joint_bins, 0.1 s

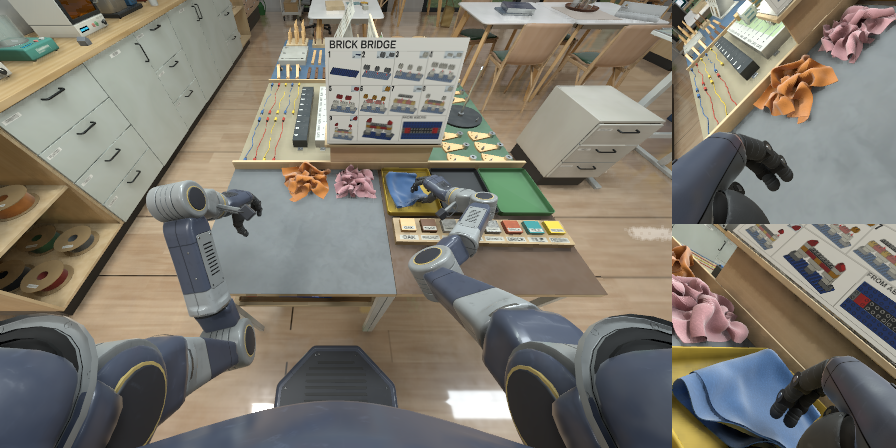R joints 5 47 55 44 30 -66 -92, 681 -304 28, 41 23 -88, 77 43 47, 25, tips 15 28 124, 24 67 125, 7 68 125, -10 40 66, -22 39 59. L joints 8 21 5 114 13 -100 -19, 470 237 143, 0 1 -100, -98 20 0, 55, tips 15 -12 124, 24 -82 125, 6 -82 125, -10 -40 66, -21 -40 59. Torso joints 533. Base. Head 0 54. Camera 106 0 644, 58 0 -81, 0 -100 0

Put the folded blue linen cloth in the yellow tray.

126 127 124 136 120 124 137 73 128 128 128 128 128 128 128 128 128 128 128 128 128 128 128 128 128 128 128 128 128 128 146 128 128 128 128 128 128 128 128 128 128 128 128 128 128 128 128 128 128 128 128 128
